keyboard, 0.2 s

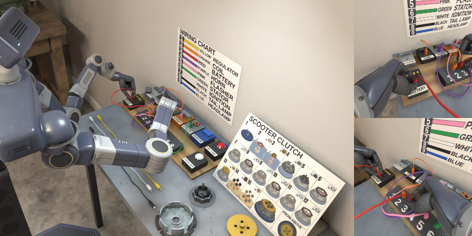R -64 1045 1291, -49 84 24, 51 5 86, 0, tips 15 35 125, 16 55 126, 6 45 63, -10 43 56, -22 42 51. L -185 1050 1441, 31 84 -44, -81 -1 -58, 0, tips 12 -38 124, 16 -58 127, 7 -45 63, -10 -43 56, -22 -42 51. Base. Camera 1114, 2 63 77, 100 -4 0

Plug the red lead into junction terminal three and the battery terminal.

R> d1 thumb -3 -22 8 index -4 24 10 middle 0 -1 3 ring 0 -2 6 little 1 -3 4 L> r1 thumb -4 17 6 index -2 -19 7
